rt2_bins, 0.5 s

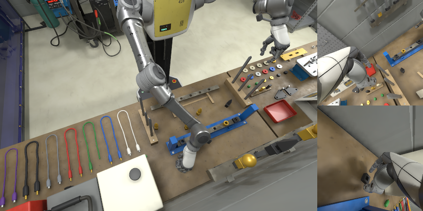R 805 -238 827, -20 -36 -91, 88 -47 0, 27, tips 14 21 134, 16 80 135, 7 47 80, -11 44 71. L 540 331 1147, 0 0 -100, -100 0 0, 22, tips 14 -24 134, 16 -78 135, 7 -47 80, -11 -44 71. Base. Camera 879 -390 1727, -44 18 -88, 38 92 0

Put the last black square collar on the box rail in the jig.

0 126 126 120 128 128 128 255 130 137 128 128 119 128 128 128 128 128 128 128 128 128 128 128 128 128 203 128 128 128 128 128 128 128 128 128 128 128 128 128 128 128
